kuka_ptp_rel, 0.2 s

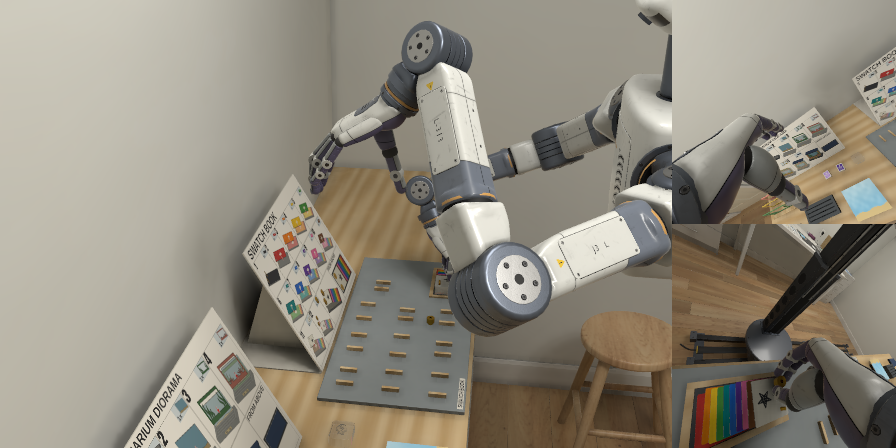R joints 33 53 -50 71 90 -97 -136, 403 -401 51, 0 0 -100, -80 60 0, 12, tips 15 32 124, 24 59 126, 6 59 125, -10 40 66, -21 39 60. L joints 81 45 -36 111 65 -115 46, 518 247 549, 0 0 -100, -100 0 0, 96, tips 15 12 123, 21 -106 124, 4 -106 125, -13 -107 122, -28 -104 102. Torso joints 832. Base. Camera 329 1364 1015, 18 -89 -42, -98 -19 -2

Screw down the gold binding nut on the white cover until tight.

R: PTP_REL {A1 -4.92, A2 3.72, A3 3.62, A4 1.58, A5 8.08, A6 9.37, A7 13.09}
R: GRIP(0.0)
R: SET_thumb({thumb_x 0.6, thumb_y 6.4, thumb_z -2.7})
R: SET_index({index_x -0.7, index_y -1.0, index_z -1.6})
R: SET_middle({middle_x 0.0, middle_y -0.5, middle_z -1.6})
R: SET_ring({ring_x 0.0, ring_y 1.0, ring_z -1.5})
R: SET_little({little_x -0.2, little_y 0.0, little_z -2.0})
L: PTP_REL {A1 0.21, A2 -0.12, A3 0.00, A4 0.06, A5 0.07, A6 -0.23, A7 0.15}
